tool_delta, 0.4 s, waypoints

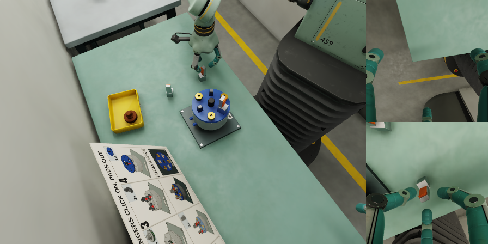R 35 608 524, 0 100 0, 55 0 83, 39, tips 0 -28 146, 24 14 147, -24 14 147. L 386 471 -28, 0 100 0, -73 0 69, 142, tips 0 82 147, 71 -41 147, -71 -41 147. Base. Camera 689, -6 90 43, 100 6 0

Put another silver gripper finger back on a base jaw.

R501500531500500499499t500500500i499500500m500500500 L500500500500500500500 B500500500
